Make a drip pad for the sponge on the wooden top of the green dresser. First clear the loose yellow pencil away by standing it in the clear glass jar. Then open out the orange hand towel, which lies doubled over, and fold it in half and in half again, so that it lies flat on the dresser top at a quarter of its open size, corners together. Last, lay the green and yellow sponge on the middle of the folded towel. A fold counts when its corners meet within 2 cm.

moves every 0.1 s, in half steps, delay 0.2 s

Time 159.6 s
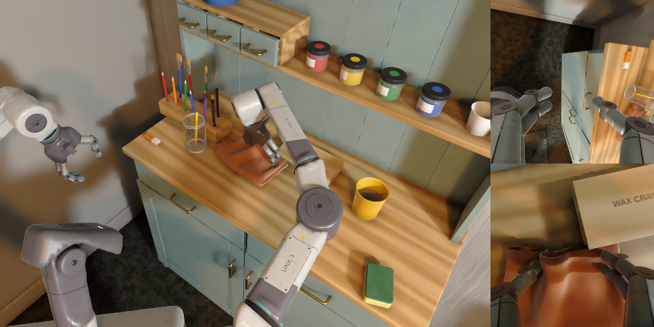C546 R518720475521595524569503428086t500446646i512550647m488550647e547677376 L396693432521594527557465575061t500539645i512462647m488461647e319673357

R503490486517490521500t500501500
R506492483513494516500i500499500
R509494479t500501500m500499500
R512496476501498504500i500499500
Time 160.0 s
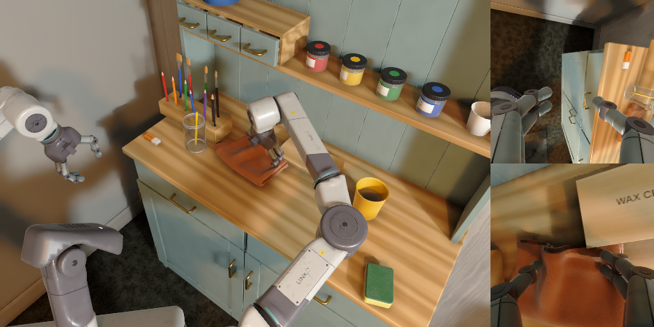C546 R519718473505593537572522434084t500447646i512549647m488548647e558681368 L396693432521594527557465575061t500539645i512462647m488461647e319673357

R512498476t500502500i500499500
R512498476i500501500m500503500
R507498480t500496500i500507500m500510500
R506496487t500492500i500511500m500517500
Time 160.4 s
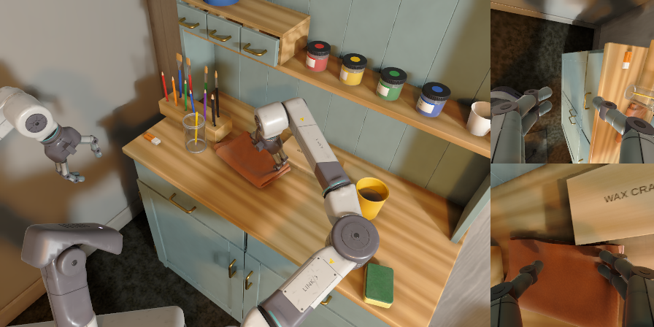C546 R522718468504593538572524435081t500449645i512548647m488546647e562683363 L396693432521594527557466575061t500539645i512462647m488461647e319673357

R501496493t500492500m500518499
R500498496t500494500m500516498
Rm500512498
hold
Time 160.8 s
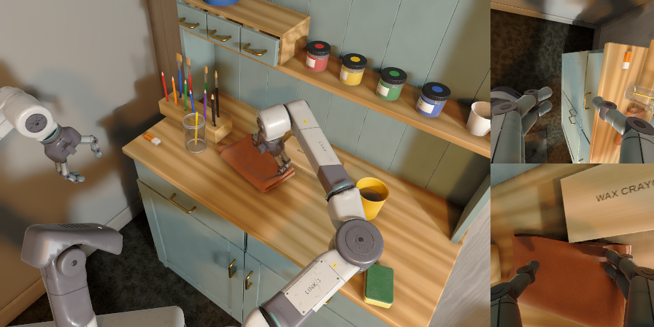C546 R522717466504593537572524435101t500441646i512558647m488559647e563683362 L396693432521594527557465575061t500539645i512462647m488461647e319673357

Rt500500499
Rt500501500m500505499
R501498497t500506500i500496500m500499500
R499488498t500511500i500491500m500491500
R498478501502498499500t500510500i500488500m500488500
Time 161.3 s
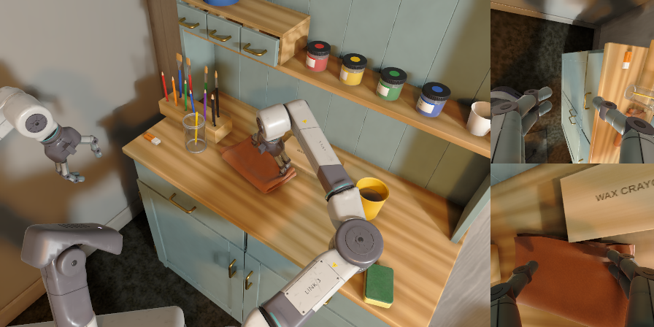C546 R522717466504593537572523434103t500440645i512559647m488563646e563683362 L396693432521594527557466575061t500539645i512462647m488461647e319673357

R491468506500492496500t500507500i500488500m500488500
R485466510497486493500t500504500i500488500m500487500
R478472515495480487500t500503500i500488500m500488500e467478530
R475482519496476484500t500504500i500488500m500488500e462478535
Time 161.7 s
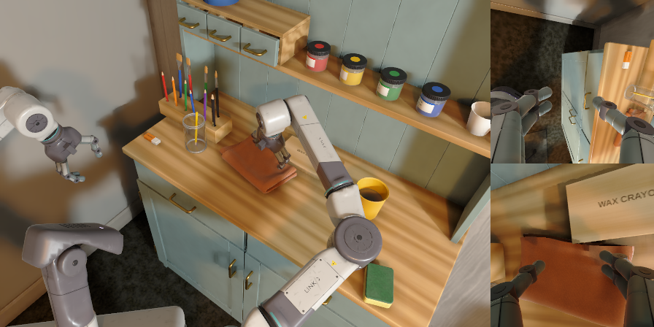C546 R521712468504593536576520438078t500452645i512545647m488549646e560681364 L396693432521594527557466575061t500539645i512462647m488461647e319673357

R474488521495472483500t500507500i500489500m500488500
R474492521494472481500t500508500i500495500m500489500
R474492521494472481500t500509500i500496500m500495500
R472492522493470483500t500511500m500496500
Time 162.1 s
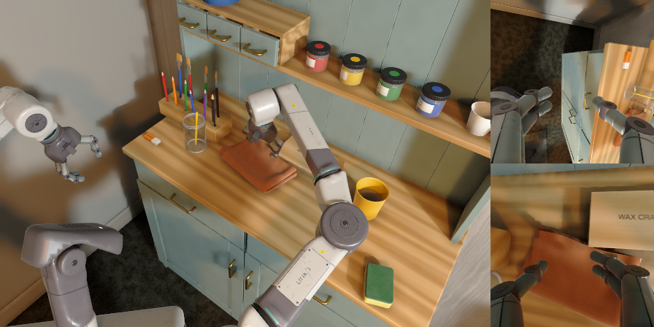C546 R517710472508594534587510452061t500457645i512533647m488536646e555677369 L396693432521594527557466575061t500539645i512462647m488461647e319673357

R473496524493470483500t500503500i500496500
R472498526495472483500t500501500i500499500m500499500
R470500532494472481500t500501500
R470504533494472481500t500505499i500498499m500498499
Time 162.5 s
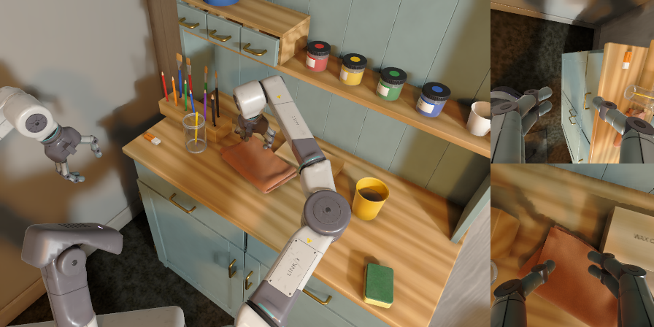C546 R510710478514594532597494475048t500465646i512530647m488531647e545674377 L396693432521594527557466575061t500539645i512462647m488461647e319673357

R469506536495470483500t500503500i500501500m500499500
R471506535495472483500t500502500i500498500m500498500
R473504530496474484500i500501500m500500501
R477502524497478486500
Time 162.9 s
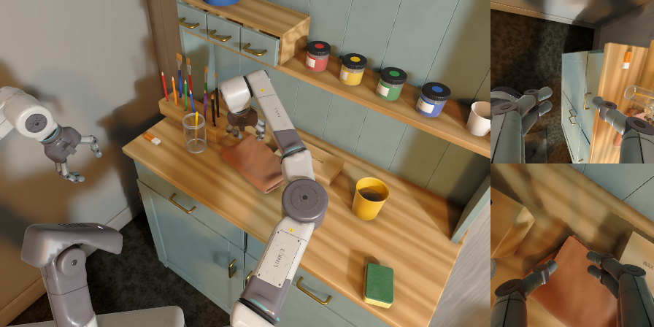C546 R505711486519593531598482494044t500468645i512529646m488530646e536674382 L396693432521594527557466575061t500539645i512462647m488461647e319673357

R485500517498486490500i500501500
R490500508500492494500
R496500501499496498500
hold
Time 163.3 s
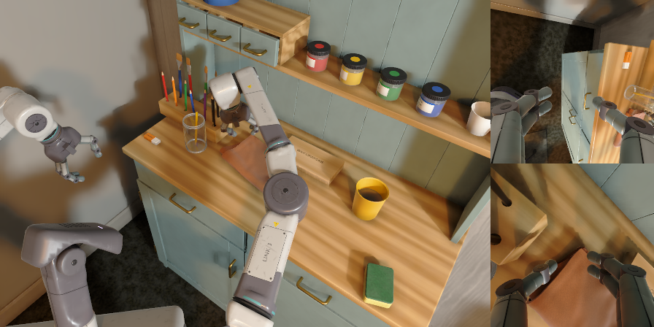C546 R501713491524592531596473508044t500469645i512530646m488530647e526673387 L396693432521594527557466575061t500539645i512462647m488461647e319673357

hold
hold
R500494494t500496500i500504500m500504500
R501494491502500499500t500491500i500510500m500509500
R500496485504498499500t500486500i500515500m500515500
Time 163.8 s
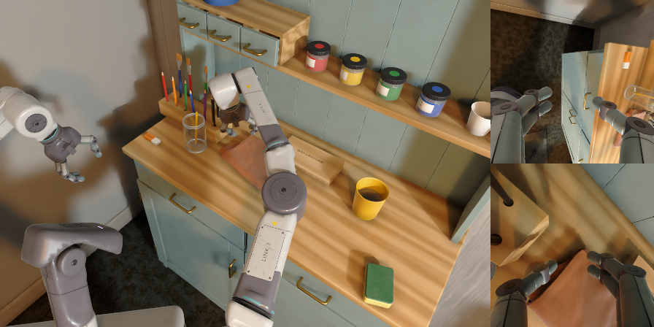C546 R501713491523592531596473509045t500468645i512530646m488531647e526674387 L396693432521594527557465575061t500539645i512462647m488461647e319673357

R501496480503498497500t500486500i500515500m500514499
R502494478503498497500
R501494476503498497500m500505500
R501494476503496497500
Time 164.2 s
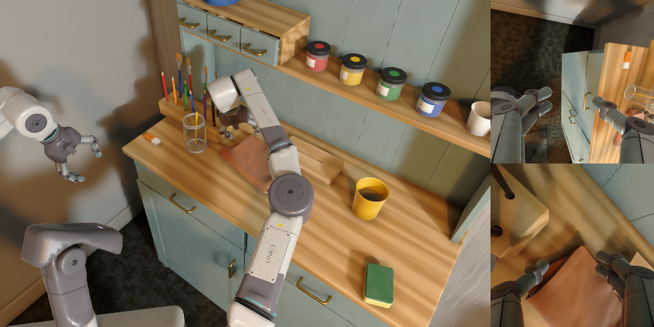C546 R501712488525591533595471510076t500453645i512546647m488546646e530673385 L396693432521594527557465575061t500539645i512462647m488461647e319673357

R500496478501498497500
R499496486
R500496489499500498500
hold
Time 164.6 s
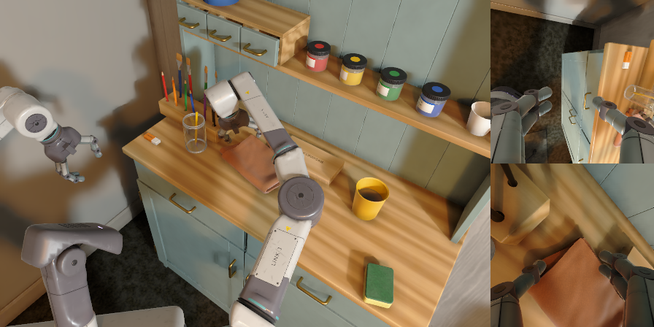C546 R501712484526590535594469511079t500452645i512548646m488548647e534672383 L396693432521594527557465575061t500539645i512462647m488461647e319673357

hold
hold
R499502496
R499512496
R500522496502498499500
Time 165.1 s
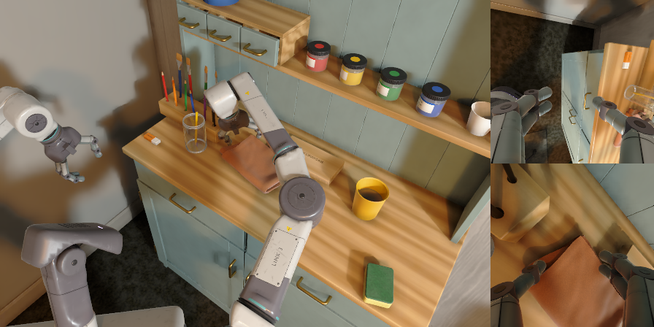C546 R501712484526590535594468511079t500452645i512548646m488548647e535672382 L396693432521594527557466575061t500539645i512462647m488461647e319673357

R500526494
R498522494
R499516496
R496508495
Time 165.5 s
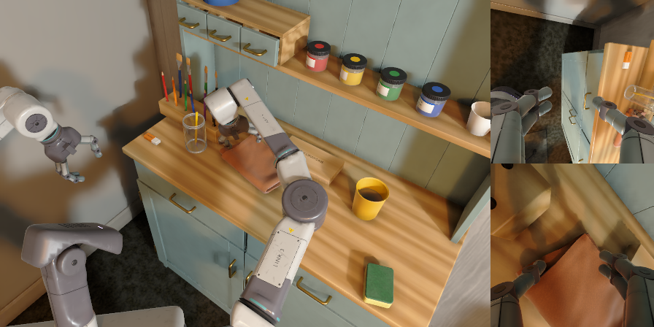C546 R501718483526590536594468511079t500452645i512548646m488548647e537675382 L396693432521594527557466575061t500539645i512462647m488461647e319673357

R495502493t500499500
R493500492
R490500491
R490498491t500497500
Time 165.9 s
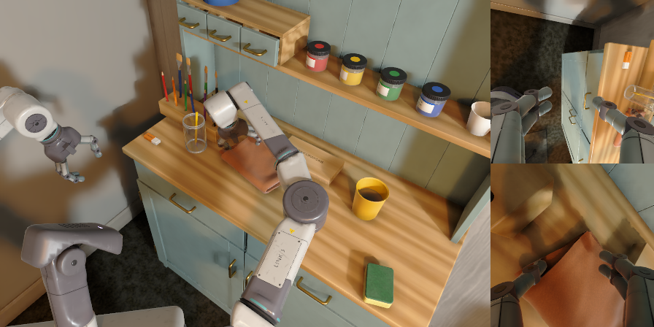C546 R500719482526590536594468511078t500453645i512548646m488548647e537675382 L396693432521594527557465575061t500539645i512462647m488461647e319673357

R493498492
Rt500496500
hold
Rt500495500
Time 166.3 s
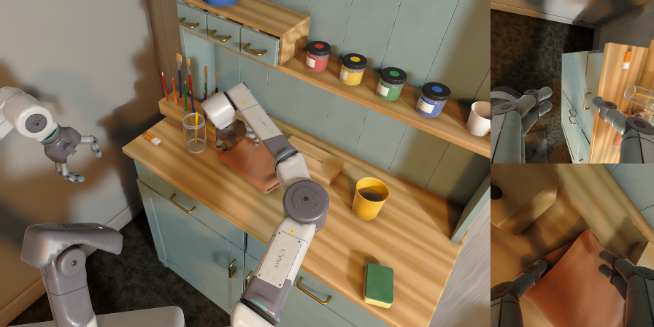C546 R499719481526590536594468511079t500452645i512548646m488548647e537675382 L396693432521594527557466575061t500539645i512462647m488461647e319673357

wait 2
R499492498
R499486496t500495501e487494505
R501474491e490488502
R505462481501502502500t500498500
R519462460501506504500t500501500
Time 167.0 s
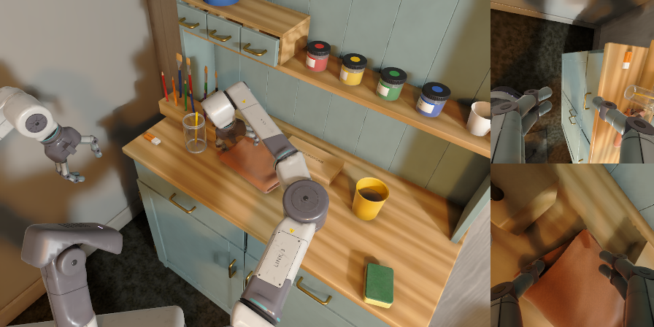C546 R499718481526590536594468512082t500448646i512548646m488548647e537674382 L396693432521594527557466575061t500539645i512462647m488461647e319673357

R528464441503510507500t500503500
R540470422503512512500t500503500
R546478410503514512500
R553484407504514511500
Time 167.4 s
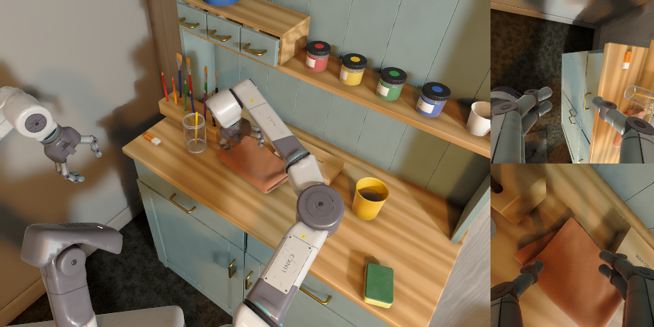C546 R505710469523590536596473505081t500449646i512548646m488548647e548672374 L396693432521594527557465575061t500539645i512462647m488461647e319673357

R557490412504512511500
R564494412502512510500
R566498413502512510500e559530427
R565498414504512509500
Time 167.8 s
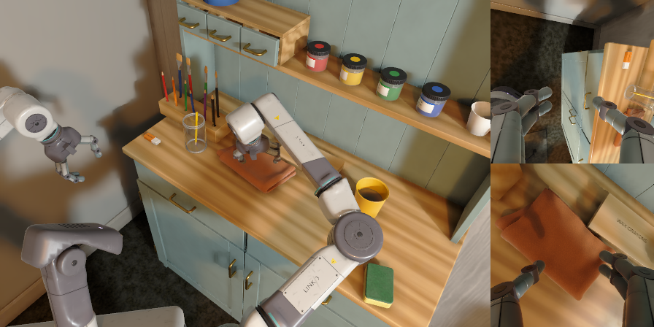C546 R517708450519591537598481495080t500450646i512548646m488548647e565678358 L396693432521594527557465575061t500539645i512462647m488461647e319673357

R565498414504510509500
R565500416504510509500
R567498415504512509500
R565498416503512507500
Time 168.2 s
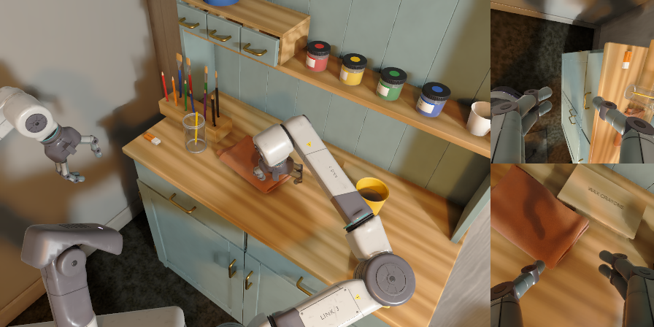C546 R532709432516591539598489487080t500450646i512548646m488548647e576688339 L396693432521594527557466575061t500539645i512462647m488461647e319673357

R565498414501510508500
R565498414504510509500e514548412
R566498413504510509500e508542406 Le503498501
R565498414502508506500e503534410
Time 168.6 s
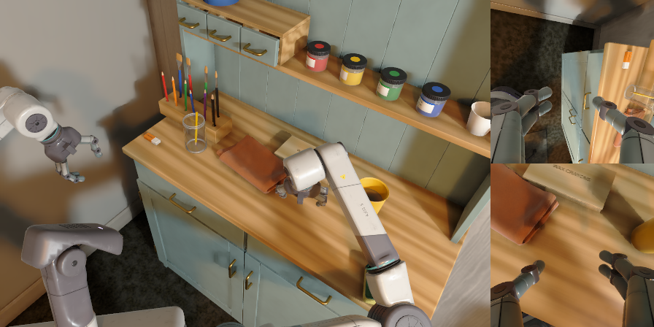C546 R546709414513590541598496478080t500450646i512548646m488548647e581701319 L396693432521594527557466575061t500539645i512462647m488461647e319673357

R563502415500506504500e495532412
R561500415e488526412 Le505506507
R559500412498502501500e482512406
R559506412496500500500e476496402
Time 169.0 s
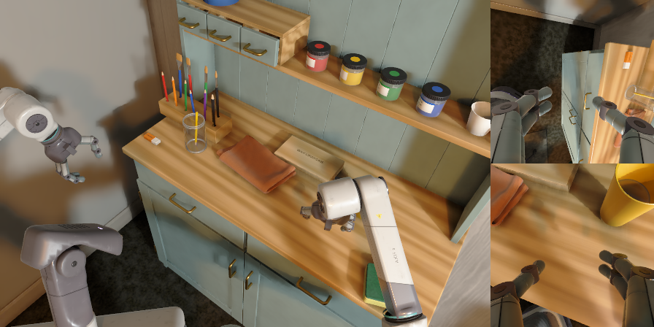C546 R560709396511590542597500474080t500450646i512548646m488548647e580709297 L396693432521594527557465574061t500539645i512462647m488461647e319673357

R560500413e468480399
R563500410498500501500
R561502411
R555504422498500501500
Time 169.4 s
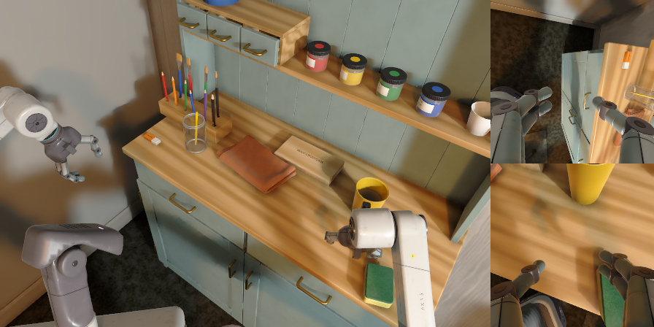C546 R572711379511591540597499474080t500450646i512548646m488548647e575708280 L396693432521594527557465575061t500539645i512462647m488461647e319673357

R548502431e473518459
R536500449e482514477
R520498468498500501500e492504490
R507498484e499498498
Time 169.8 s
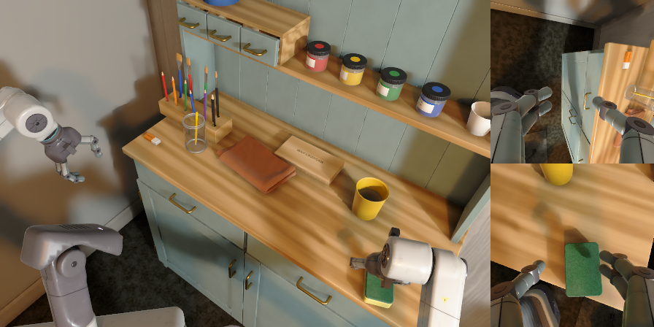C546 R583712364511591540597500474080t500450646i512548646m488548647e567712265 L396693432521594527557466575061t500539645i512462647m488461647e319673357

Re503496501
hold
hold
R500508500499502498500
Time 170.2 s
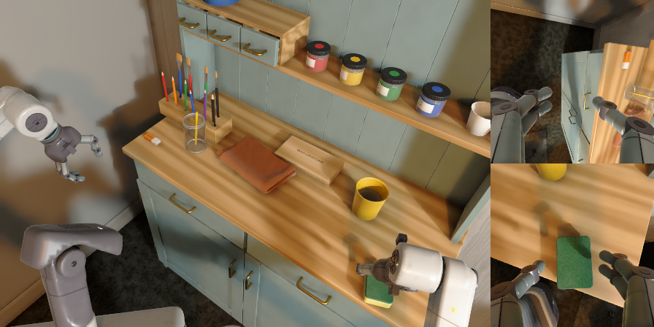C546 R585712361510591539597500474080t500450646i512548646m488548647e565713262 L396693432521594527557465575061t500539645i512462647m488461647e319673357

R499520503
R499534503500502500500e493514494
R501542502e491518493
R500532500502502499500e491512495
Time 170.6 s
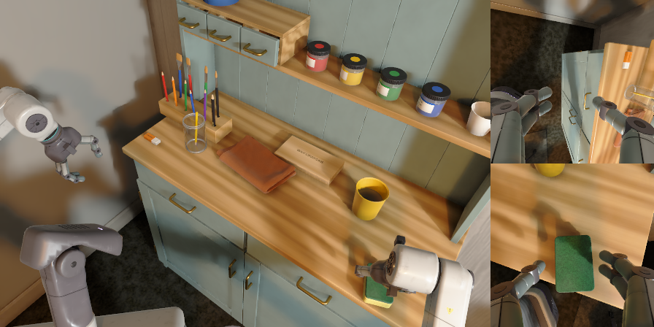C546 R585715362511592538596499473080t500450646i512548646m488548647e565713262 L396693432521594527557466575061t500539645i512462647m488461647e319673357

R499516498e496506495
R499504496e500500500
Re503496503
R497500499
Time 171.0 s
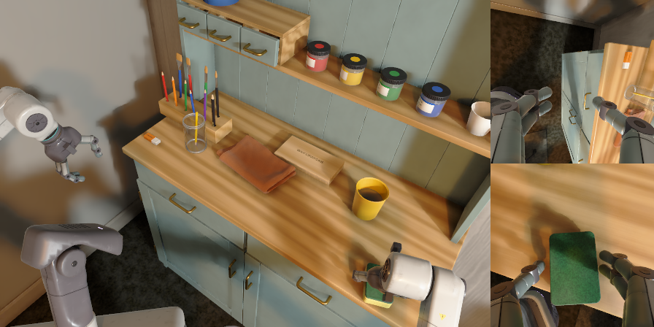C546 R586722362512591539596499472080t500450646i512548646m488548647e562716259 L396692432521594528557465574061t500539645i512462647m488461647e319673357

hold
hold
hold
Rt500505500i500494500m500495500
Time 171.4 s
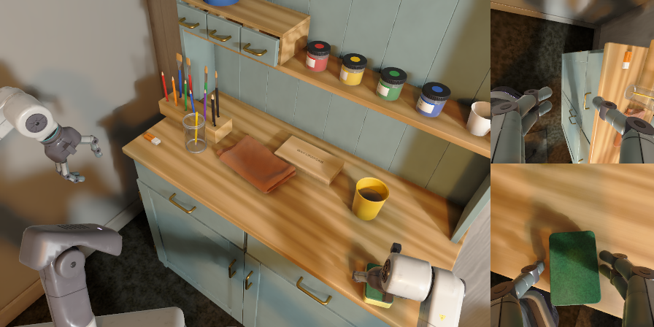C546 R585722362512591539596499472080t500450646i512548646m488548647e562716259 L396693432521594527557466575061t500539645i512462647m488461647e319673357

Rt500511500i500489500m500489500
Rt500511500i500488500m500489500
Rt500508500i500489500m500488500
Ri500495500m500495500
Rt500504500i500495500m500495500
